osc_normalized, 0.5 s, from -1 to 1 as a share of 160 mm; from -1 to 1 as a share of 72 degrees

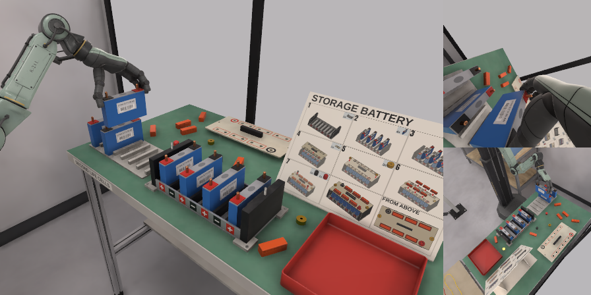R 620 -60 1069, -1 -46 -89, 100 -4 1, 115, tips 20 -24 141, 28 138 141, 6 136 145, -16 132 142. Base. Camera 49 -851 1414, 71 50 -49, 58 -81 2

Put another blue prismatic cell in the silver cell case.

[-0.003, -0.044, 0.064, 0.000, 0.000, 0.000, -1.00, 0.000, 0.000, 0.000, 0.000, 0.000, 0.000, 0.000, 0.000, 0.000, 0.000, 0.000, 0.000, 0.000, 0.000, 0.000]
